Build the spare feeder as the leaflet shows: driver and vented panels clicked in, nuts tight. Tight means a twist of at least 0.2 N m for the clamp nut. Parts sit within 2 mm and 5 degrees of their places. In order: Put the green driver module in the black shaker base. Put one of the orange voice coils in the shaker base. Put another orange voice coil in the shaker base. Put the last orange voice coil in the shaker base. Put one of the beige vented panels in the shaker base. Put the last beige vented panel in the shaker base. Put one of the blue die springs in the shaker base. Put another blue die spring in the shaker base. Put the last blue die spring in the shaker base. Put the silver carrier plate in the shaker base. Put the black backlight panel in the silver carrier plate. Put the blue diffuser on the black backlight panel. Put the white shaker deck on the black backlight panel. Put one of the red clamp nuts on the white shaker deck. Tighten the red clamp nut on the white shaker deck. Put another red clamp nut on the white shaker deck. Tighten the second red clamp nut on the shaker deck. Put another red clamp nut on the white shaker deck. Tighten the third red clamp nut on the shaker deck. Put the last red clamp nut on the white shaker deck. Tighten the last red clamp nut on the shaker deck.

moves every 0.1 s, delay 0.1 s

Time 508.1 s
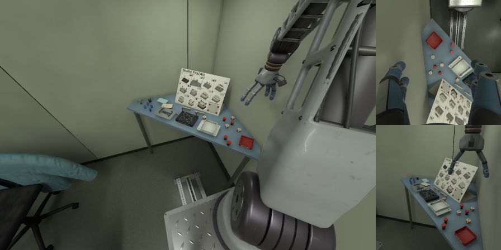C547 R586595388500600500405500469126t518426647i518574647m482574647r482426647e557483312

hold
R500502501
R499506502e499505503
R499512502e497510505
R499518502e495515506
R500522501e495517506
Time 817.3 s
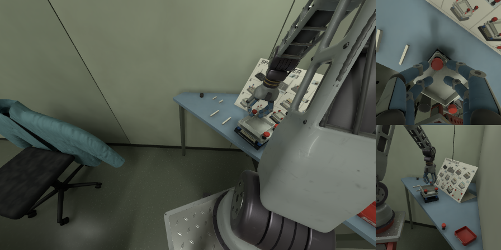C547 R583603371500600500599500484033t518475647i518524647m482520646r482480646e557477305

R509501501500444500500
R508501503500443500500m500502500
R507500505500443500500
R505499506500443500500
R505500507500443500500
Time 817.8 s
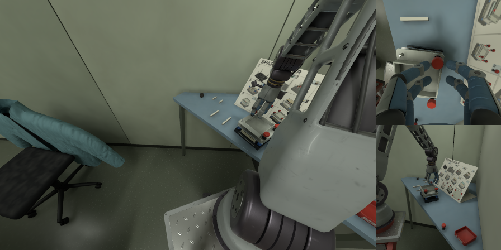C547 R587603372500600500564500577031t518476647i518523647m482523646r482477646e559478306

R503500508500444500500
R502500509500444500500
R499500508500443500500
R498500508500443500500
R496500508500443500500
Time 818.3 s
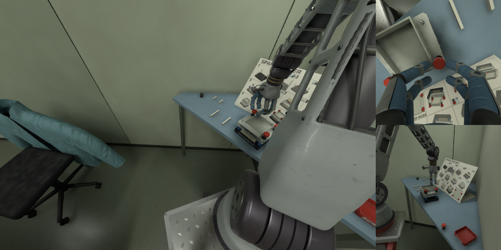C547 R588603376500600500467500595031t518476647i518523647m482523646r482477646e560480309

R495500507500443500500
R493501506500444500500
R492501505500444500500
R492500503500443500500
R492499501500443500500
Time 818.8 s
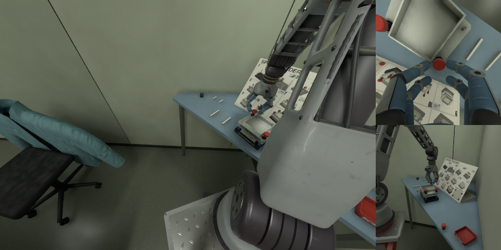C547 R585603380500600500402500521031t518476647i518523647m482523646r482477646e559481311

R491500499500443500500
R492501497500444500500
R493502495500444500500
R494502495500447500500
R496501497500466500500
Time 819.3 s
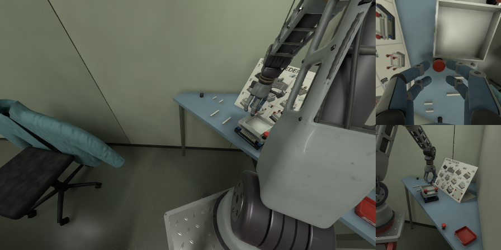C547 R581604378500600500432500427031t518476647i518523647m482523646r482477646e557480310

R498500499501487500500
hold
hold
Rt501503500i500498500m500499500r500501500
Rt501506500i500495500m500496500r500505500
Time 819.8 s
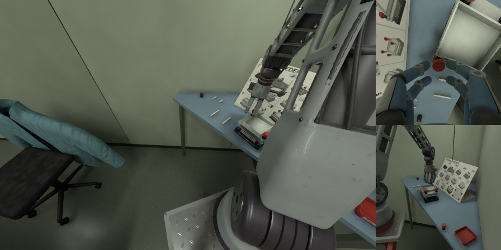C547 R580604378500600501448501415031t518476647i518523647m482523646r482477646e556479310

Rt500506500i500495500
Rt500506500i500495500m500496500r500505500
Rt500501500i500499500m500496500r500505500
Rm500496500r500504500
Rm500496500
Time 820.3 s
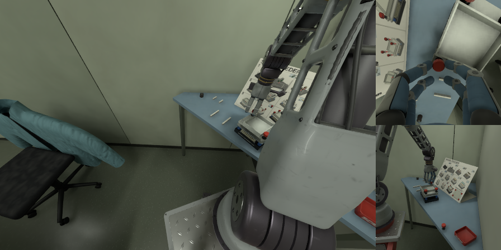C547 R580604378500600501448500415023t519482647i518520647m482518646r482484647e556479310

Rt500506498i500493498m500497499r500503499
Rt500511496i500487495m500492496r500509496
Rt500514495i500481493m500487494r500514494
R500500501500504500500m500488495
R502499503500523500500t500513495
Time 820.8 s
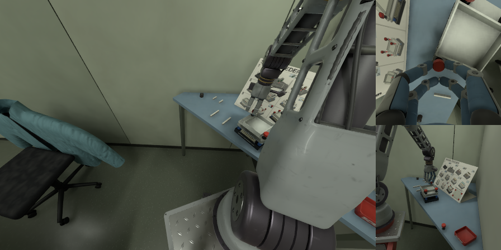C547 R580604378500600501447500415019t519483647i518519647m482508642r482494643e556479310

R505499505500544500500m500495498
R507499505500555500500
R508499504500557500500
R509499502500558500500
R508499500500558500500
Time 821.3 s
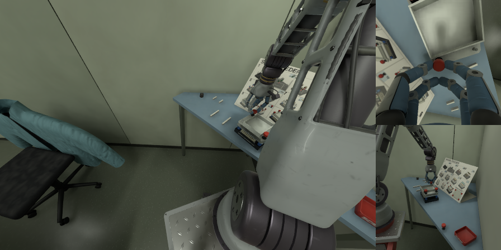C547 R583604380500600500402500482019t519484647i518519647m482507642r482495642e558480311

R508499499500557500500
R508499497500557500500
R507499496500558500500
R506499495500558500500
R505499493500557500500
